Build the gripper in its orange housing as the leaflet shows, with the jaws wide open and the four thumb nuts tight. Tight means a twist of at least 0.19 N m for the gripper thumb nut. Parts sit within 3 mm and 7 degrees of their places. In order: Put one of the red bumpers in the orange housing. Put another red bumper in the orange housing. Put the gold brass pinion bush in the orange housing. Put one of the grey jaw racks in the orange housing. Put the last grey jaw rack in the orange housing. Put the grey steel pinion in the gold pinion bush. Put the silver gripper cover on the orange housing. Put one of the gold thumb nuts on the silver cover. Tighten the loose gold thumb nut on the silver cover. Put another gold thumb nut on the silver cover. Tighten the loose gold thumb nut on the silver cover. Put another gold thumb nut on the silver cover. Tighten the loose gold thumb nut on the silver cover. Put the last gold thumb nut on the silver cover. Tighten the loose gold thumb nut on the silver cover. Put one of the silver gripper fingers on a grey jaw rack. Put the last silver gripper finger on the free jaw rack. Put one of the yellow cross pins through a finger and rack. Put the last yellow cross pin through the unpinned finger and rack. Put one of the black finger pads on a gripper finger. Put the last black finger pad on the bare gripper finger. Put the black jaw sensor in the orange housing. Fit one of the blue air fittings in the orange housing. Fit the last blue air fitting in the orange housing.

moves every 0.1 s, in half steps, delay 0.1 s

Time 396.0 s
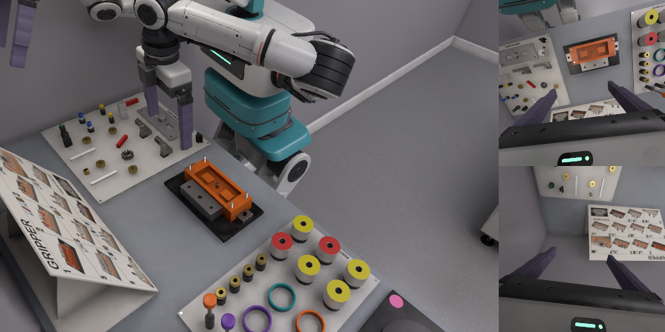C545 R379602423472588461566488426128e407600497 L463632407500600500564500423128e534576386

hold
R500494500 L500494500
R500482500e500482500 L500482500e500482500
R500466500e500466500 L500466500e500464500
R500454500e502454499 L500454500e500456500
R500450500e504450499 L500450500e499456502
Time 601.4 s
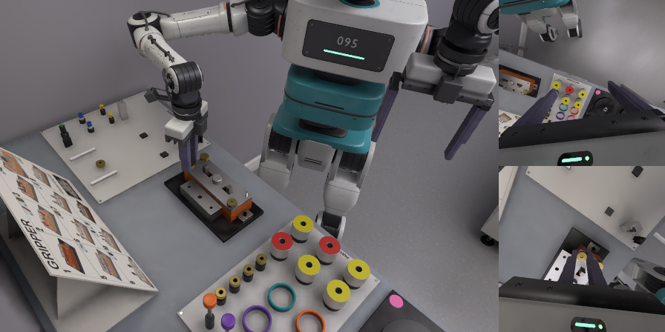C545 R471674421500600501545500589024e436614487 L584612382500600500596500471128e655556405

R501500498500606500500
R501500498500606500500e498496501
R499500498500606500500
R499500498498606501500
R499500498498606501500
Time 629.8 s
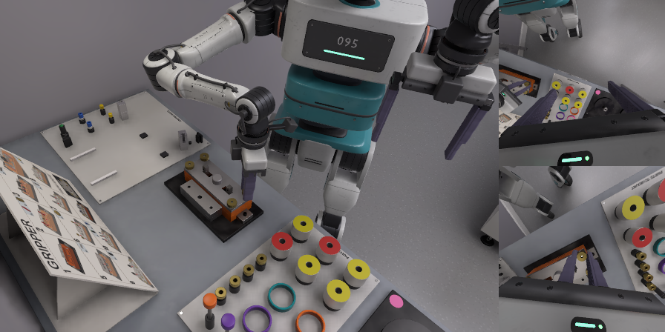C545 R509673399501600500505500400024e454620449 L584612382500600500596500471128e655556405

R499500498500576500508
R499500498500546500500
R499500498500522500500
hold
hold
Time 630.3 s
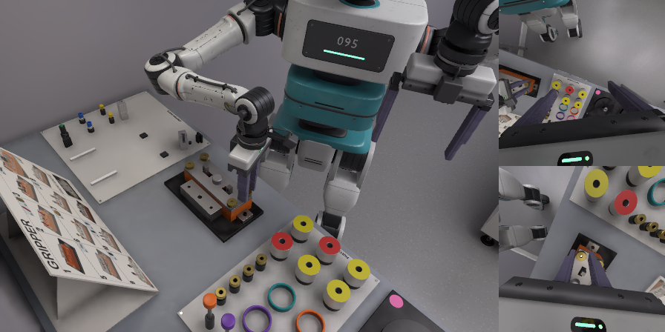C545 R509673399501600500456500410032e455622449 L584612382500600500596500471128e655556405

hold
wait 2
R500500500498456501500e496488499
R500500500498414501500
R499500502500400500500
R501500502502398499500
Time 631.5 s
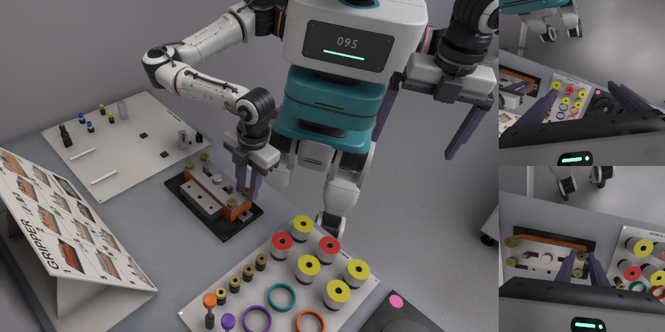C545 R509673399501600501579500439032e454618449 L584612382500600500596500471128e655556405

R500500500500398500500
R500500500498398501500
R500500500498398501500
R498500501500398500500
R498500501500398500500
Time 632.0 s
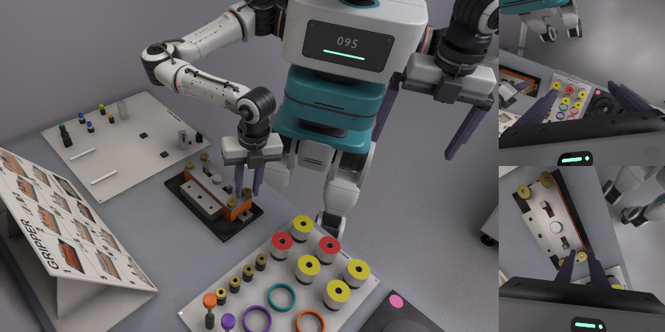C545 R509673399500600500595500531032e453616449 L584612382500600500596500471128e655556405

R500500500500398500500e498486499
R500500500500398500500
R500500500500398500500
R500500500500398500500
R500500500498398501500
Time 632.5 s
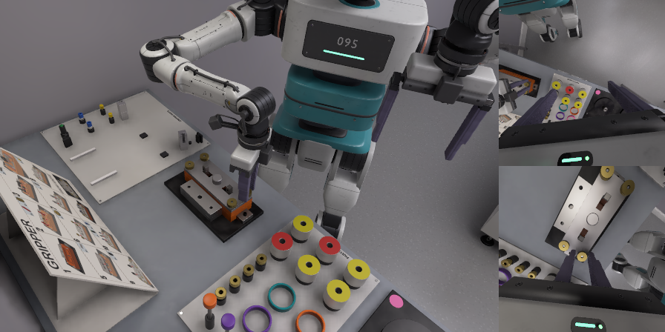C545 R509673399500600500529500596032e453613448 L584612382500600500596500471128e655556405

R500500500498398501500
R500500500500398500500
R500500500500398500500e499488498
R502500499500398500500
R500498500500400500500
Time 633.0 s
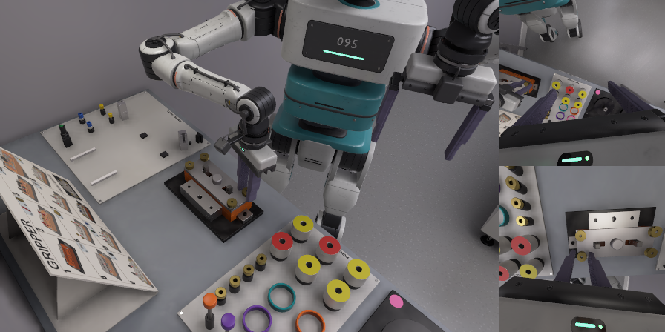C545 R509673399500600500438500579032e452612448 L584612382500600500596500471128e655556405

R500500500500400500500
R500500500500398500500
R500500500500398500500e498490501
R500500500500398500500
R500500500499398498500
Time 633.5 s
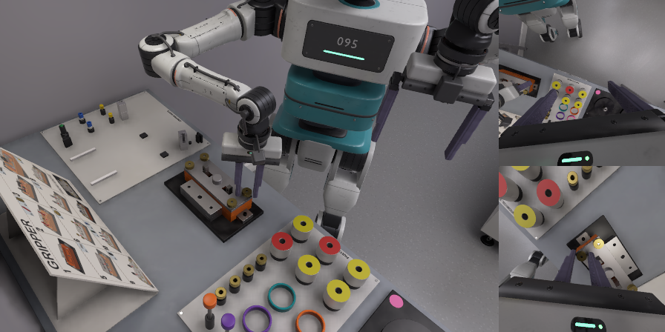C545 R509673399500600500400500495032e452610448 L584612382500600500596500471128e655556405

R500500500499404498468
R500500500500440500500
hold
R500500500500498500500
hold
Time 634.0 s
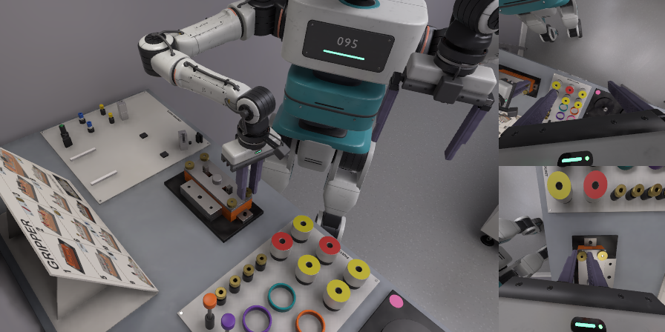C545 R509673399500600500418500443024e452609449 L584612382500600500596500471128e655556405

hold
R499500498500508500500
R499500498500544500500
R499500498500586500500e500500500
R499500498500604500500
R499500498500608500500
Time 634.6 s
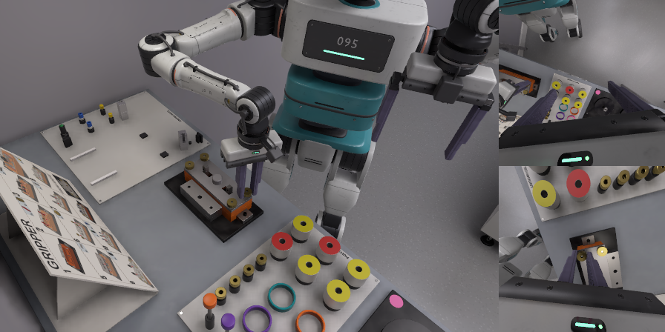C545 R509673399500600500404500472024e452610449 L584612382500600500596500471128e655556405

R499500498500608500500
R499500498500608500500
R500500500500608500500e500500500
R500500500500606500500
R500500500500606500500
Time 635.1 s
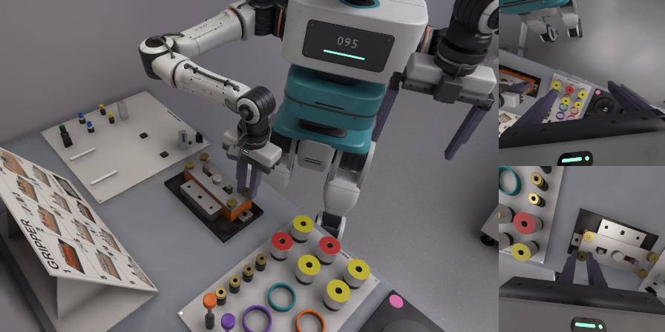C545 R509673399500600500426500567024e452611449 L584612382500600500596500471128e655556405

R499500498501608502500
R499500498500608500500
R500500500500608500500
R500500500500608500500e500502500
R500500500500606500500
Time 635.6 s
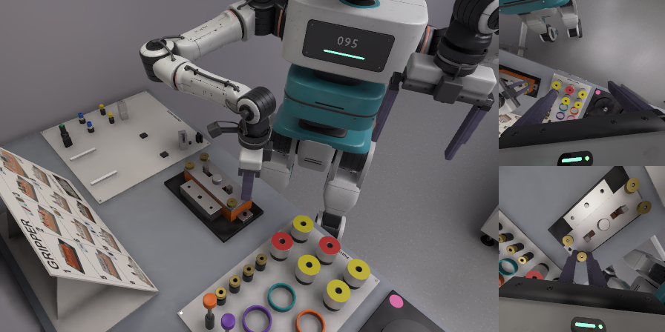C545 R509673399500600500517500599024e453613448 L584612382500600500596500471128e655556405

R499500498500606500500
R499500498500608500500
R499500498500608500500
R499500498500608500500
R499500498500608500500e499504502
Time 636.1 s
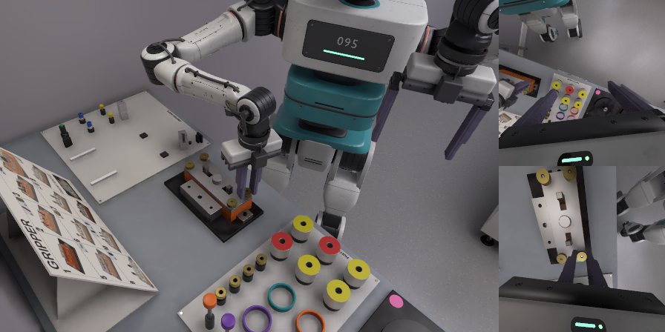C545 R509673399500600500593500538024e453615448 L584612382500600500596500471128e655556405

R499500498500608500500
R499500498500606500500
R499500498500606500500
R499500498500608500500
R499500498500608500500e501506502
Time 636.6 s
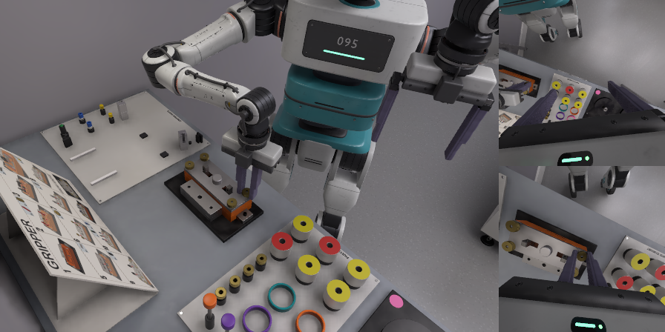C545 R509673399500600501581500442024e454618449 L584612382500600500596500471128e655556405

R499500498500608500500
R499500498500608500500
R499500498500608500500
R499500498500602500510
R499500498500574500508e500502500
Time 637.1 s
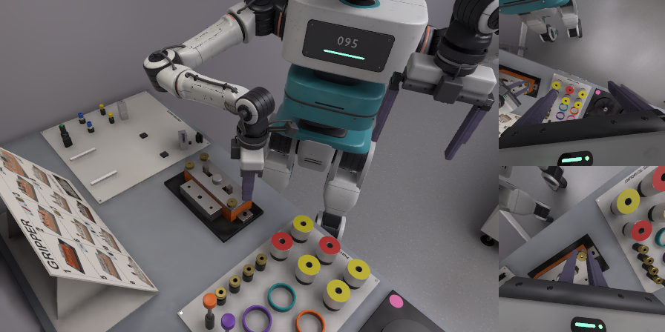C545 R509673399501600500493500400024e454621449 L584612382500600500596500471128e655556405

R499500498500544500500
R499500498500522500500
hold
R501500502
hold
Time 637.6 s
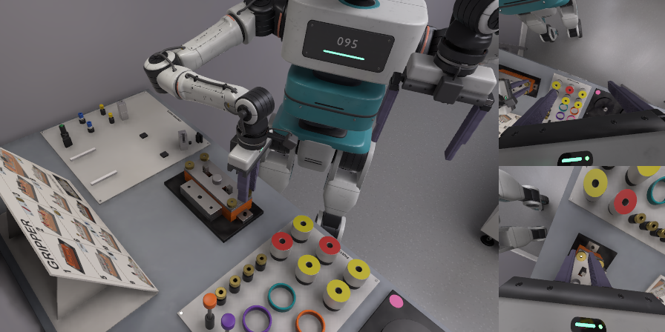C545 R509673399501600500455500411032e454621449 L584612382500600500596500471128e655556405

hold
hold
R500500500500456500500
R500500500500414500500
R500500500500400500500
R500500500500398500500
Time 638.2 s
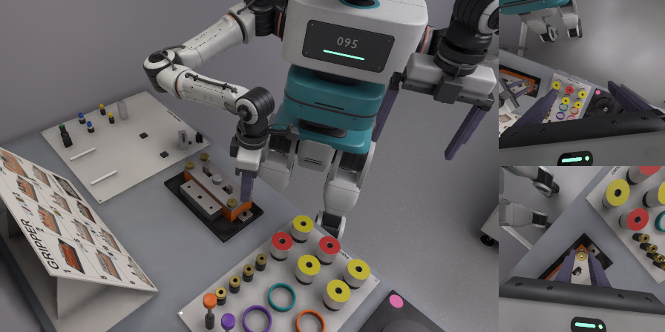C545 R509673399501600500495500400032e454621449 L584612382500600500596500471128e655556405

R500500500500398500500
R500500500500398500500e496484499
R500500500498398501500
R500500500500398500500
R500500500500398500500
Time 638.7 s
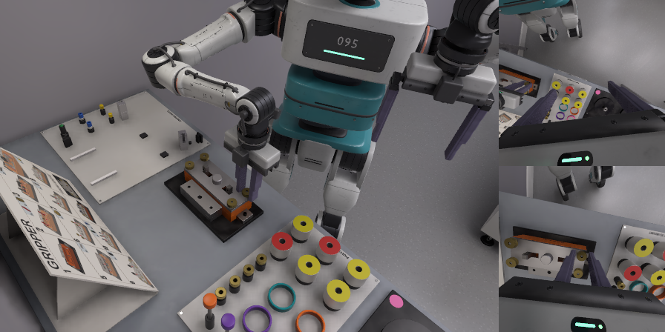C545 R509673399500600500579500439032e453618449 L584612382500600500596500471128e655556405

R500500500500398500500
R498500501500398500500
R500500500500398500500e498486499
R500500500500398500500
R500500500500398500500
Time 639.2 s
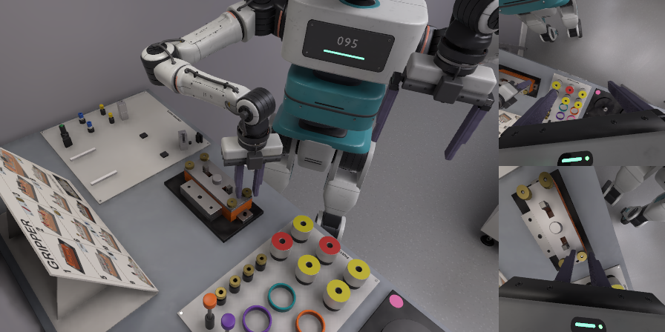C545 R509673399500600501595500530032e453615449 L584612382500600500596500471128e655556405

R500500500500398500500
R500500500498398501500
R500500500498396501500
R498500501500396500500
R500500500500398500500e498484499
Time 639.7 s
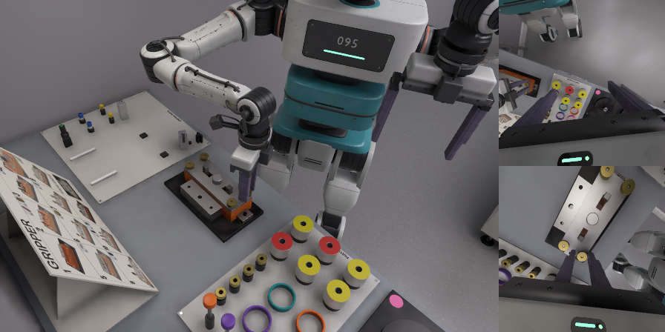C545 R509674399500600500529500596032e453614449 L584612382500600500596500471128e655556405

R500500500500398500500
R500500500500398500500
R500500500500398500500
R500500500500398500500
R500500500500398500500
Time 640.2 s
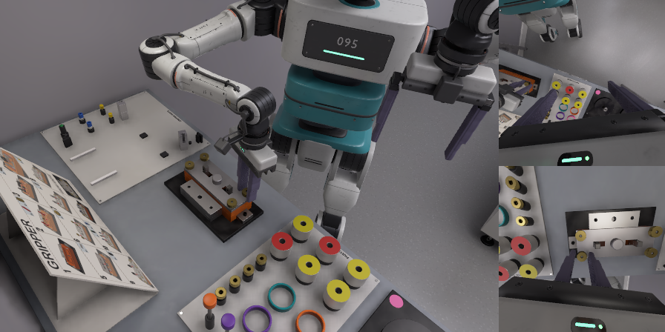C545 R509673399500600500438500579032e452611448 L584612382500600500596500471128e655556405

R500500500500398500500
R500500500500398500500
R500500500499398498500e498488501
R500500500499398498500
R500498500498398501500
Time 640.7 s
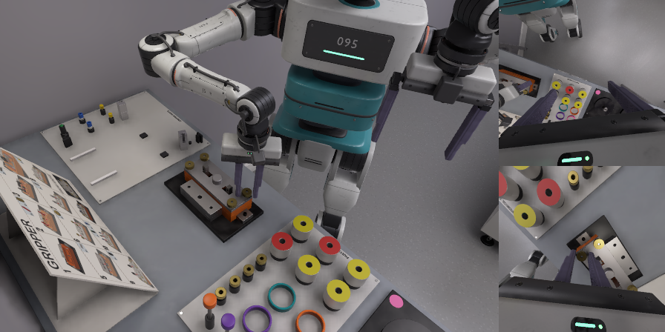C545 R509674399500600500400500494032e452610449 L584612382500600500596500471128e655556405

R500500500500404500469
R499500498500440500500
hold
hold
R500500500500500500500
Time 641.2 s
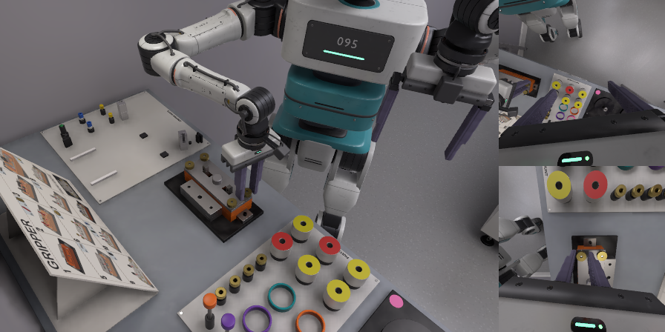C545 R509673399501600500418500442024e452609449 L584612382500600500596500471128e655556405

hold
R499500498500508500500
R499500498500546500500
R499500498500586500500
R500500500500604500500e500500500
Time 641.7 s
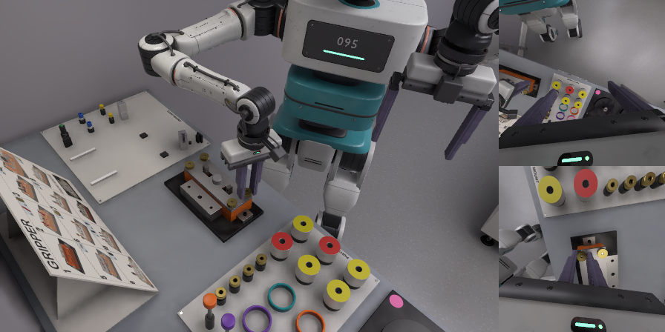C545 R509673399500600500407500462024e452609449 L584612382500600500596500471128e655556405

R500500500500608500500
R500500500500608500500
R500500500500608500500
R500500500500608500500
R500500500500606500500
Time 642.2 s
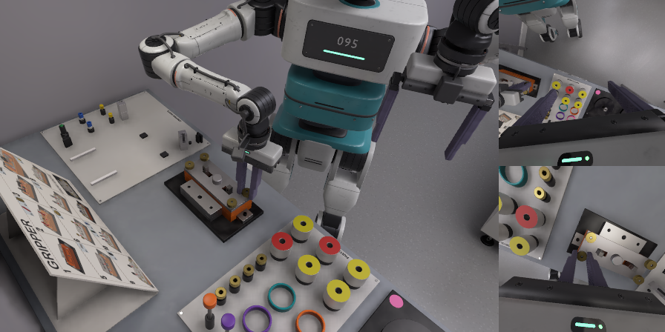C545 R509674399500600500419500558024e452611449 L584612382500600500596500471128e655556405

R500500500500606500500e500502500
R500500500500608500500
R500500500500608500500
R500500500500608500500
R500500500500608500500
